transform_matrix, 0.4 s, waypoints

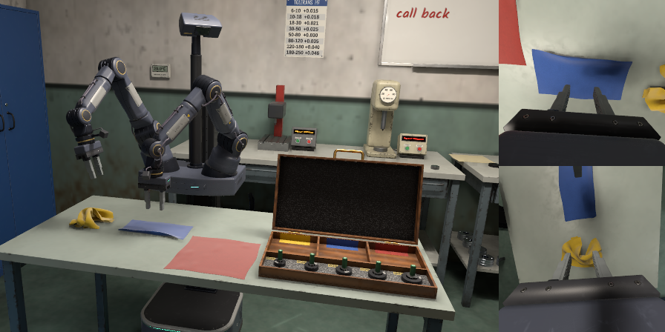R 467 -242 202, 0 26 -97, 100 -1 0, 40. L 474 -2 97, 0 0 -100, 0 -100 0, 44. Base. Camera 1871 603 636, -96 -17 -24, -18 98 3
right matrix: 0.013 1.000 0.001 0.467 0.966 -0.012 0.258 -0.242 0.258 -0.003 -0.966 0.202; gripper: 0.040
left matrix: 1.000 -0.004 0.001 0.474 -0.004 -1.000 0.002 -0.002 0.001 -0.002 -1.000 0.097; gripper: 0.044
base: 0.000 0.000 0.000

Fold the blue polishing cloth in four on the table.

right matrix: 0.012 1.000 0.001 0.467 0.966 -0.012 0.258 -0.242 0.258 -0.003 -0.966 0.201
left matrix: 1.000 0.005 0.001 0.469 0.005 -1.000 0.002 -0.002 0.001 -0.002 -1.000 0.013
